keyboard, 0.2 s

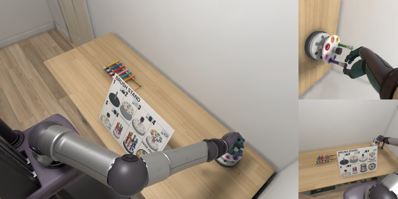R 392 848 389, 78 58 -23, 25 4 97, 20, tips 15 29 124, 24 64 125, 6 65 125, -10 42 58, -21 41 53. Base. Camera 1836, 0 79 62, 100 0 0

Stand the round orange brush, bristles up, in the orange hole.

> a3 r28 w4 i1 e1 ring 0 0 3 little 0 -2 3
